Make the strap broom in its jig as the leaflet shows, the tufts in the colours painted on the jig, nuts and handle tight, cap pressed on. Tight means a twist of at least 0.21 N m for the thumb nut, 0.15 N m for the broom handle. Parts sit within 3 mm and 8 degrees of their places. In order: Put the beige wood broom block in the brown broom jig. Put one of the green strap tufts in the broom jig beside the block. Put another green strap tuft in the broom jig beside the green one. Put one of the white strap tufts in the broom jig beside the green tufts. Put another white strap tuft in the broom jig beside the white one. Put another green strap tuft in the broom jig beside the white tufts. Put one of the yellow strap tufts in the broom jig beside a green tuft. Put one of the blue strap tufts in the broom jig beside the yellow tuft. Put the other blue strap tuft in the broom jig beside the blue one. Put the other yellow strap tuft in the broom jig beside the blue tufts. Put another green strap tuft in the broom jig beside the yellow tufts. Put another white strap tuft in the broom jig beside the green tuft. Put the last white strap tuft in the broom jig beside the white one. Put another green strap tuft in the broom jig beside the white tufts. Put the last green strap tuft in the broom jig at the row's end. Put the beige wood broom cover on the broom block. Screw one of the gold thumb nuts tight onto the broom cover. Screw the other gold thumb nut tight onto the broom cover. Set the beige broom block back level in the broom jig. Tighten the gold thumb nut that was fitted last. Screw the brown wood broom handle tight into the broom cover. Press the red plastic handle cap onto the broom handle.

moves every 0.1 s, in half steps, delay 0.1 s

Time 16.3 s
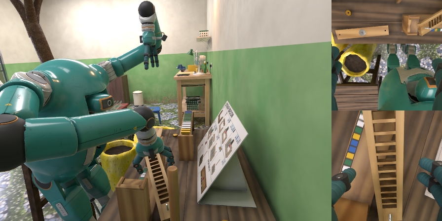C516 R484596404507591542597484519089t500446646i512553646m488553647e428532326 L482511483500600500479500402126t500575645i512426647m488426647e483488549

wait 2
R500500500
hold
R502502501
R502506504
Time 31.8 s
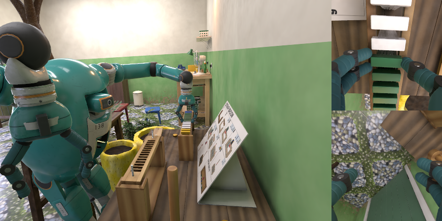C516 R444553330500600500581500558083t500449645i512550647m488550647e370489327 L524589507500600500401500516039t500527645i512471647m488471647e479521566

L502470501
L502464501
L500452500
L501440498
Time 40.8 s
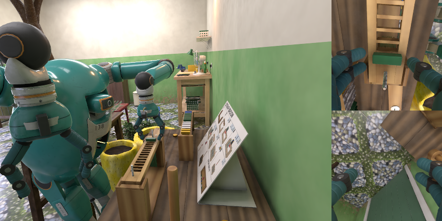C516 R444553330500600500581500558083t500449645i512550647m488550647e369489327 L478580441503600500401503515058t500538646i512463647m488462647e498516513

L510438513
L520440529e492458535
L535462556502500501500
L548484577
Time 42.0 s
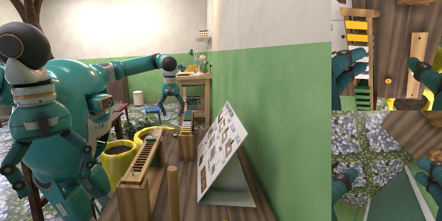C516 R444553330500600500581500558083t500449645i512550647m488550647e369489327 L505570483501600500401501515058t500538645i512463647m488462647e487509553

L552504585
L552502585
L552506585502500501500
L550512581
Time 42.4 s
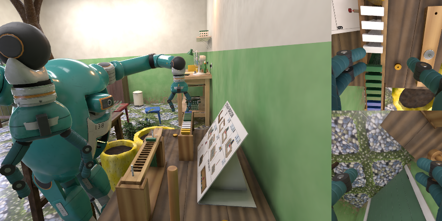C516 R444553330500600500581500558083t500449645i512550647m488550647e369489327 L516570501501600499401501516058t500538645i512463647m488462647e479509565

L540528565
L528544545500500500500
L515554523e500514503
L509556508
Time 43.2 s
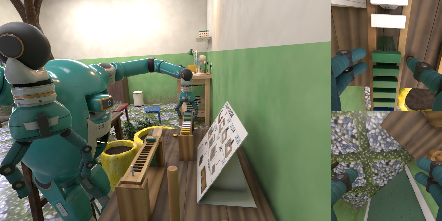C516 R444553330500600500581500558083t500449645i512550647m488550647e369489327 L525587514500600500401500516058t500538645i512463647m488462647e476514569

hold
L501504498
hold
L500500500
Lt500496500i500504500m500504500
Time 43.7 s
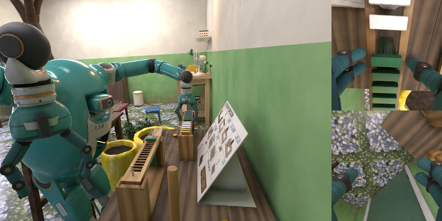C516 R444553330500600500581500558083t500449645i512550647m488550647e369489327 L525589513500600500401500516058t500538645i512463647m488462647e477516569

Lt500495500i500505500m500505500
Lt500495500i500505500m500505500
Lt500495500i500505500m500505500
Lt500495500i500505500m500505500
Lt500495500i500505500m500505500
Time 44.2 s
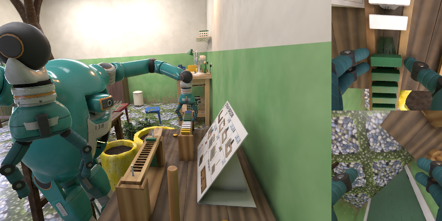C516 R444553330500600500581500558083t500449645i512550647m488550647e369489327 L525589513500600500401500516047t500532646i512468647m488468647e477515569

Lt500495500i500505500m500505500
Lt500495500i500501500m500501500
Lt500498499i500502499m500502499
Lt500494498i500506498m500505498
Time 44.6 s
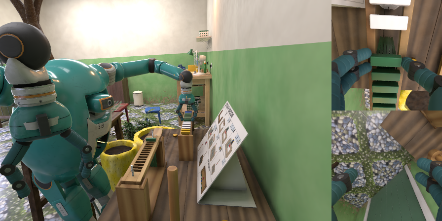C516 R444553330500600500581500558083t500449645i512550647m488550647e369489327 L525589513500600500401500516041t500528646i512470647m488471647e477515569

Lt500490497i500510498m500509498
Lm500510498
Li500510498
Lm500510498
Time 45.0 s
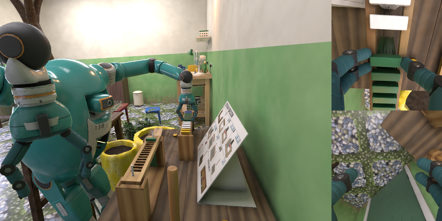C516 R444553330500600500581500558083t500449645i512550647m488550647e369489327 L525589513500600500401500516039t500527645i512470647m488470647e477515569

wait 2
L497492500
L497482500
L498472499
L500466500t500490497i500511497
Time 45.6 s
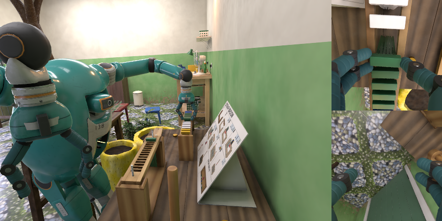C516 R444553330500600500581500558083t500449645i512550647m488550647e369489327 L525586513500600500401500516038t500527645i512471647m488473646e476514569

L500452500t500492498i500509498m500507499
L501434498t500493498i500508498m500505499
L501420498
L500412500
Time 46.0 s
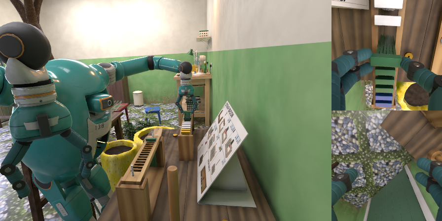C516 R444553330500600500581500558083t500449645i512550647m488550647e369489327 L525575513500600500401500516038t500527645i512471646m488473646e475511569

L499408502e494462498
L499408502
L497410497
L492414488
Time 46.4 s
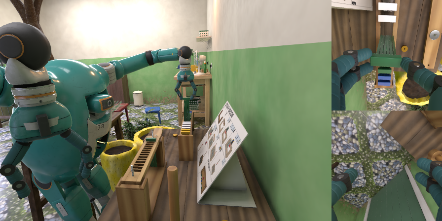C516 R444553330500600500581500558083t500449645i512550647m488550647e369489327 L524553513500600499401501516038t500527645i512471646m488473646e474502569

L478430464
L463448437
L454470420
L449488410e526486462
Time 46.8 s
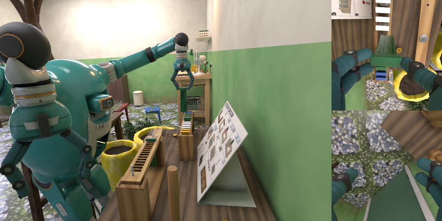C516 R444553330500600500581500558083t500449645i512550647m488550647e369489327 L517541501500600500401500516038t500527645i512471646m488473646e478499563

L446496408
L446496408
L445504409
L446498408
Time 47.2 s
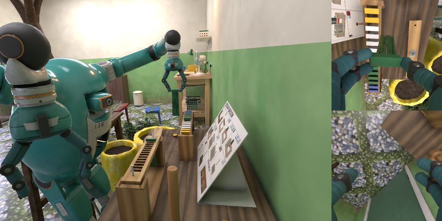C516 R444553330499600500581500558083t500449645i512550647m488550647e370489327 L507541484500600500401500516038t500527645i512471646m488473646e482497555

L446496408500500500500e532484431
L449496407
L446498408
L444496407498500499500
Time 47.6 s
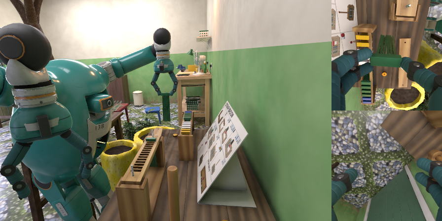C516 R444553330500600500581500558083t500449645i512550647m488550647e369489327 L493540462501600500401501516038t500527645i512471646m488473646e491494536

L443502408e515484412
L445502409
L450508416
L455520428
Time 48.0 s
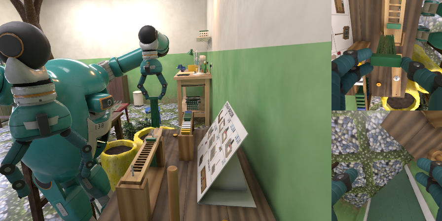C516 R444553330500600500581500558083t500449645i512550647m488550647e369489327 L483540445501600500401501516038t500527645i512471646m488473646e493491521

L474534456
L489542481
L498538499
L500526503
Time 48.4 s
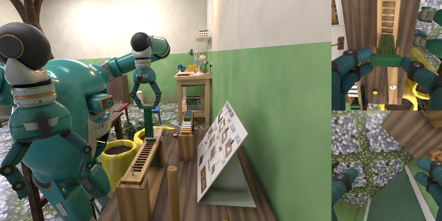C516 R444553330499600500581500558083t500449645i512550647m488550647e370489327 L478548437501600500401501516038t500527645i512471646m488473646e494494510

L502514501
L500504500
hold
hold
L500504500503498497500
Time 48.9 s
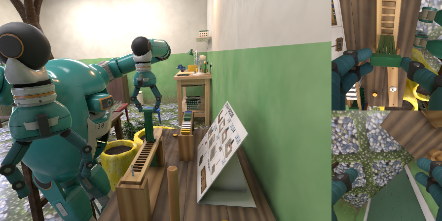C516 R444553330500600500581500558083t500449645i512550647m488550647e369489327 L478550437501600500401501516038t500527645i512471646m488473646e494496510

L500508500505498497500
L498510499504498498500
L500508500503498497500
L500508500e500494497
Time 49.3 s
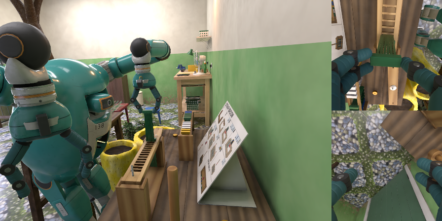C516 R444553330500600500581500558083t500449645i512550647m488550647e369489327 L478552437503600502401502514038t500527645i512471646m488473646e494496508

L500508500
hold
hold
hold
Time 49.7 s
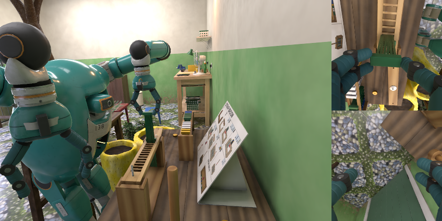C516 R444553330500600500581500558083t500449645i512550647m488550647e369489327 L478553437504600503401503514038t500527645i512471646m488473646e494495508

hold
L500504500
L497508500
L497512500
L499514502
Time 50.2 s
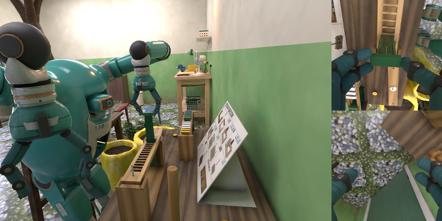C516 R444553330500600500581500558083t500449645i512550647m488550647e369489327 L477554437504600503401503514038t500527645i512471646m488473646e495495508

L500514500
L500512500
hold
hold
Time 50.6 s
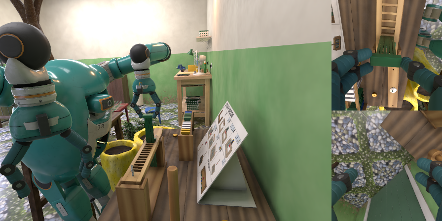C516 R444553330500600500581500558083t500449645i512550647m488550647e369489327 L477557437504600503401503514038t500527645i512471646m488473646e495497508

hold
L500508500
L500520500
L500534500
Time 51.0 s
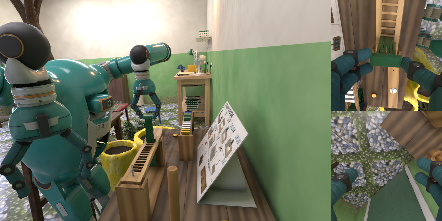C516 R444553330500600500581500558083t500449645i512550647m488550647e369489327 L477559437504600503401503514038t500527645i512471646m488473646e495498508

L498544499
L500552500
L500554500
L500552500
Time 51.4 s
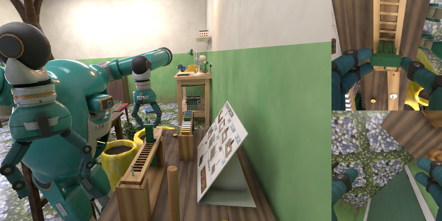C516 R444553330500600500581500558083t500449645i512550647m488550647e369489327 L477569437503600503401503514038t500527645i512471646m488473646e497504507

L500550500
L500544500
L502536501
L502524501
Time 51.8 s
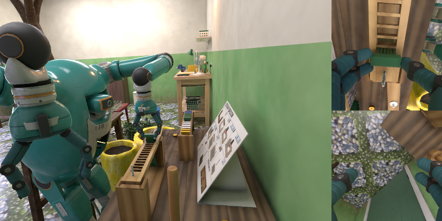C516 R444553330500600500581500558083t500449645i512550647m488550647e369489327 L477578437503600503401503514038t500527645i512471646m488473646e497509506

L502518501
L500510500
hold
L500500500
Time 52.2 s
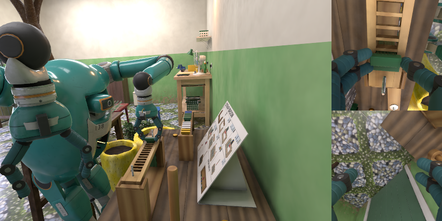C516 R444553330500600500581500558083t500449645i512550647m488550647e369489327 L477581437504600503401503514038t500527645i512471646m488473646e498512506

L500500500
Lt500494499i500505499m500503499
Lt500498500i500502500m500501500
Lt500501500i500499500m500499500
Lt500502500i500498500m500498500
Lt500503500i500497500m500496500
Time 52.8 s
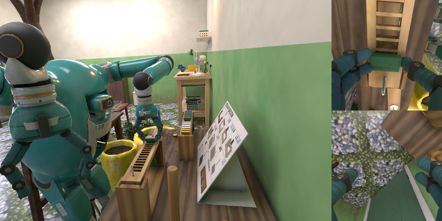C516 R444553330500600500581500558083t500449645i512550647m488550647e369489327 L477582437504600503401503514040t500529646i512470647m488472646e498512506

Lt500504500i500496500m500495500
Lt500508500i500493500m500492500
Li500495500
hold
